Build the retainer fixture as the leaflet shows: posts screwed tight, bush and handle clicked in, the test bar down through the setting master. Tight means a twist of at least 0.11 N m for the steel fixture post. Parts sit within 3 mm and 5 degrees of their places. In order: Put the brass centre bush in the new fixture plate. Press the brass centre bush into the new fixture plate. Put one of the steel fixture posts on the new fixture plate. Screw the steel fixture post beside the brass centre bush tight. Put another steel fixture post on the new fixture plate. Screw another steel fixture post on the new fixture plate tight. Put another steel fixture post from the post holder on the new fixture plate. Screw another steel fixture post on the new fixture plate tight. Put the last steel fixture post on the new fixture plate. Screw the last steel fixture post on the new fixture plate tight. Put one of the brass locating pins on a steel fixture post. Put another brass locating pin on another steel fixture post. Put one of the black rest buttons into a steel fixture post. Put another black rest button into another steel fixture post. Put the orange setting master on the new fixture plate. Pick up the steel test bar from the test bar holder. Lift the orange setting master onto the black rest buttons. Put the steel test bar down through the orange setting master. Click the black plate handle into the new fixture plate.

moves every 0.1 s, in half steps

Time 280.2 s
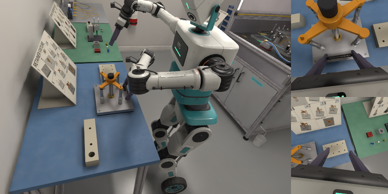C539 R457616525461592504511500599082e526574581 L486665457460591488471500596099e504594391

hold
hold
hold
hold
L500476500
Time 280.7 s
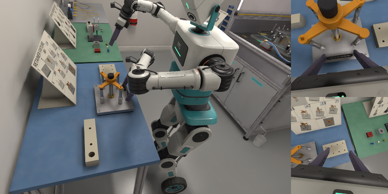C539 R457616525461592504511500599082e526574581 L486665457460591488471500596118e504594391

L500450500501502498500
L500426496501504498500
L498414484500506500500
Re500500500 L497418462500506500500e502428455
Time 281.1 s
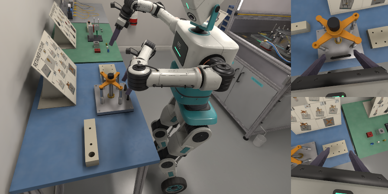C539 R457616525461592504511500599082e526574581 L486650455460591489474500596118e503587388

L496430439501506498500e509428434
L496446420499504497500
L496460411499504497500
L496466406499504497500
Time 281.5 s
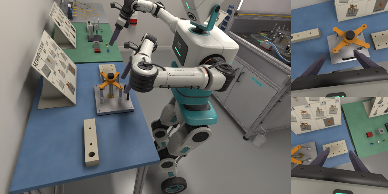C539 R457616525461592504511500599082e526574581 L485637439461592491478500597118e507576370

L496466406501504498500
L496466406501506498500
L496466406499506497500
L495466408
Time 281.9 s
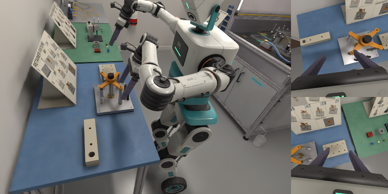C539 R457616525461592504511500599082e526574581 L484630418462592494482499598118e519574348

L495466408498504499500
L496466406498504499500
L496466406499504497500
L497466409499504497500
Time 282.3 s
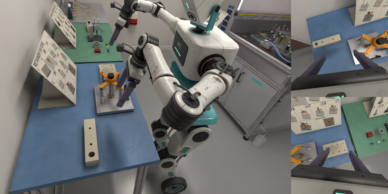C539 R457616525461592504511500599082e526574581 L483622398462593495485499599118e535573332

L496468415498506499500e572492455
L496474435498504499500e552494471
L497480457
L498490479
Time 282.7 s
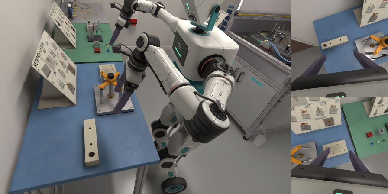C539 R457616525461592504511500599082e526574581 L483616384463593496489500599118e547573325

hold
hold
L500500500500500500500
hold
hold
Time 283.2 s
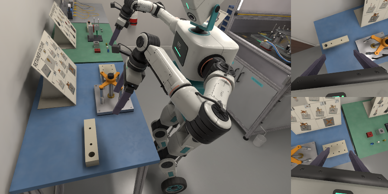C539 R457616525461592504511500599082e526574581 L483616383463593496488500599118e547573325

hold
hold
hold
hold
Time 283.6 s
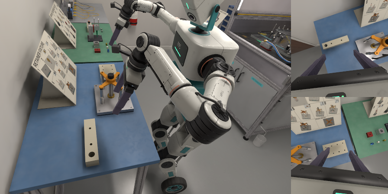C539 R457616525461592504511500599082e526574581 L483616383463593496488500599118e547573325

hold
hold
hold
hold
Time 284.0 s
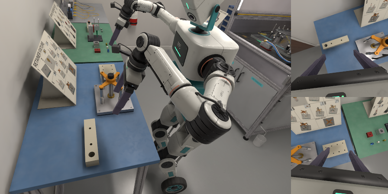C539 R457616525461592504511500599082e526574581 L483616383463593496488500599118e547573325

done
